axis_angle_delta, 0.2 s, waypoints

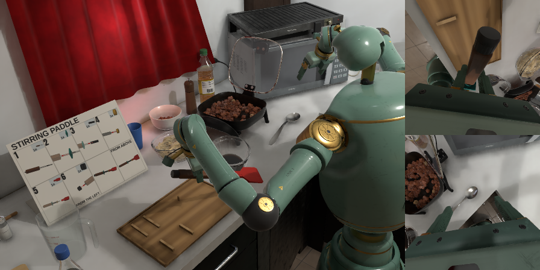R 436 -193 1144, 48 -12 -87, -26 -97 -1, 98. L 322 508 1063, 22 -21 -95, 90 -34 28, 26. Base. Camera -497 1090 1801, 69 -52 -51, -64 -77 -8

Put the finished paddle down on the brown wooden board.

right position: 0.0 0.0 0.0; rotation: -0.76 -0.32 -0.57 0.2
left position: -1.4 4.0 -2.5; rotation: -0.44 0.57 0.70 10.0; gripper: 0.0
base: 0.0 0.0 0.0
